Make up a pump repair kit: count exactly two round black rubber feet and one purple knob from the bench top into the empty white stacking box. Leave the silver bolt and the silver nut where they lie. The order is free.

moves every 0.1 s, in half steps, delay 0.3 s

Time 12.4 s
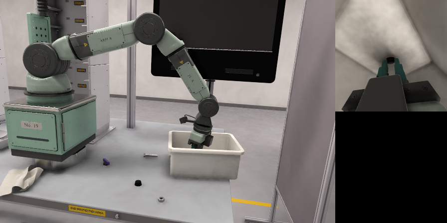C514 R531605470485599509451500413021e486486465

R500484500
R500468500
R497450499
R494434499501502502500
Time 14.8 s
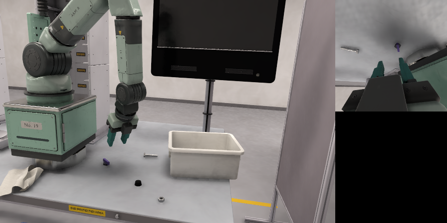C514 R455587465472588539419500441044e462455438

R492512502
R497504499
hold
hold
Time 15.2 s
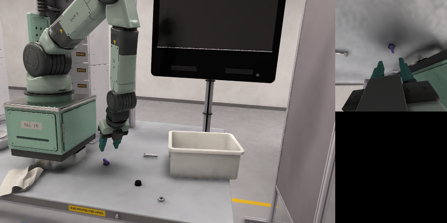C514 R449593466471586541418500443044e464461431

R496518498499494498500
R493536497499490498500
R491546501500490500500
R490550504500492500500
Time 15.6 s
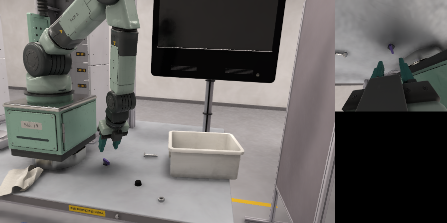C514 R449593466471586541418500443044e464461430

R491542505
R494528506
R498514504
R498504501
